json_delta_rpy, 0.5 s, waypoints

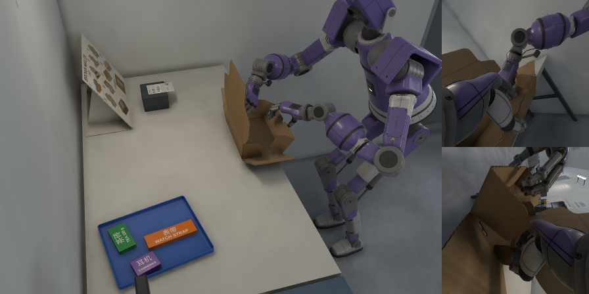R 556 -137 47, 70 -6 -72, 9 100 0, 0, tips 17 36 106, 20 50 108, 6 45 63, -10 43 56. L 414 -21 62, 27 -36 -89, -54 72 -45, 55, tips 15 -12 124, 21 -82 126, 4 -82 125, -12 -83 122. Base. Camera 1015 1231 1063, -21 -74 -64, -96 27 0

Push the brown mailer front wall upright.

{"right": {"position": {"x": 6.7, "y": -1.8, "z": -5.1}, "rotation": {"roll": -0.2, "pitch": 0.3, "yaw": -0.2}, "thumb": {"thumb_x": 2.5, "thumb_y": 10.0, "thumb_z": -4.2}, "index": {"index_x": 1.7, "index_y": -9.9, "index_z": -6.6}, "middle": {"middle_x": 0.0, "middle_y": 0.0, "middle_z": -0.1}, "ring": {"ring_x": 0.0, "ring_y": -0.2, "ring_z": 0.5}}, "left": {"position": {"x": 48.9, "y": -3.5, "z": 20.8}, "rotation": {"roll": 0.2, "pitch": 0.1, "yaw": 0.0}, "thumb": {"thumb_x": 0.0, "thumb_y": -0.1, "thumb_z": 0.1}, "middle": {"middle_x": 0.0, "middle_y": 0.4, "middle_z": 0.1}, "ring": {"ring_x": 0.0, "ring_y": -0.4, "ring_z": 0.0}}}
